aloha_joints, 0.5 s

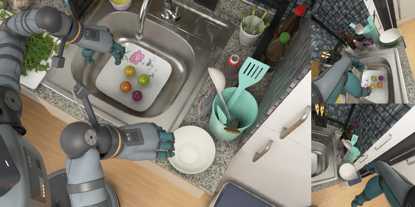R joints 134 23 -81 99 -82 100 -103, 381 -16 1214, 0 0 -100, 100 0 0, 96, tips 15 -12 123, 21 106 124, 4 106 125, -13 107 122, -28 104 102. L joints 25 71 19 131 86 -103 27, 343 288 1071, 0 0 -100, -98 20 0, 57, tips 15 -12 124, 24 -83 126, 6 -84 125, -10 -41 66, -21 -39 60. Torso joints 707. Camera 364 -220 2018, 9 34 -94, 97 -26 -1
[0.436, 1.246, 0.336, 2.283, 1.500, -1.799, 0.465, 0.59, 0.015, -0.012, 0.124, 0.024, -0.083, 0.126, 0.006, -0.084, 0.125, -0.010, -0.041, 0.066, -0.021, -0.039, 0.060, 2.338, 0.402, -1.421, 1.730, -1.429, 1.746, -1.792, 1.00, 0.015, -0.012, 0.123, 0.021, 0.106, 0.124, 0.004, 0.106, 0.125, -0.013, 0.107, 0.122, -0.028, 0.104, 0.102, 0.707]

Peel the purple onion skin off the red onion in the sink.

[0.109, 1.021, 0.219, 2.208, 1.200, -1.497, 0.100, 0.63, 0.015, -0.010, 0.124, 0.024, -0.085, 0.126, 0.006, -0.084, 0.125, -0.010, -0.041, 0.066, -0.021, -0.039, 0.060, 2.340, 0.400, -1.421, 1.723, -1.427, 1.748, -1.797, 1.00, 0.015, -0.012, 0.123, 0.021, 0.106, 0.124, 0.004, 0.106, 0.125, -0.013, 0.107, 0.122, -0.028, 0.104, 0.102, 0.705]
